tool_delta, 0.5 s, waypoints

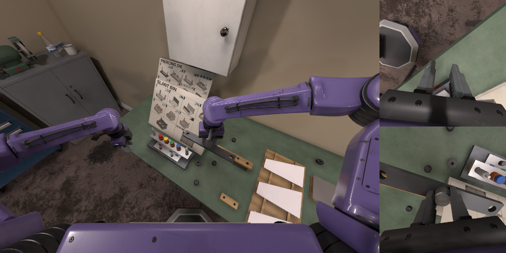R 84 503 299, 1 100 -1, -100 1 6, 30. L -311 574 320, 0 100 0, -13 0 99, 29. Base. Head 0 52. Camera 676, 0 79 62, 100 0 0

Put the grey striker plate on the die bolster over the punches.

R463660497499500499470 L500499500 B500500500
